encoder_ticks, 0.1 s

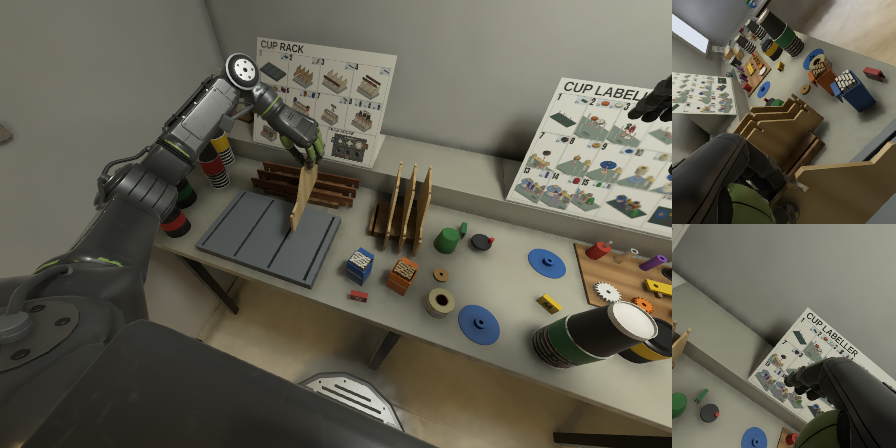R joints 92 47 -46 106 -109 112 -134, 475 -241 433, 0 0 -100, 100 0 0, 96, tips 15 -12 123, 21 106 124, 4 106 125, -13 107 122, -28 104 102. L joints 61 44 -39 71 98 -91 -78, 547 270 198, 18 -7 -98, 7 100 -6, 0, tips 16 -42 122, 20 -57 125, 4 -56 124, -12 -55 121, -28 -53 109. Torso joints 425. Base. Head 20 52. Camera 94 26 606, 58 21 -79, 34 -94 0
3097,2582,1526,3253,810,3318,526,96,15,-12,123,21,106,124,4,106,125,-13,107,122,-28,104,102,2742,2549,1604,2858,3158,1010,1162,0,16,-42,122,20,-57,125,4,-56,124,-12,-55,121,-28,-53,109,425,0,0,2048,2277,2640

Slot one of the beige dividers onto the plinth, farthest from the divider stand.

3097,2582,1526,3253,809,3317,526,96,15,-12,123,21,106,124,4,106,125,-13,107,122,-28,104,102,2721,2602,1629,2853,3184,980,1120,0,18,-71,105,20,-33,113,4,-48,120,-12,-52,120,-28,-53,109,425,0,0,2048,2275,2639
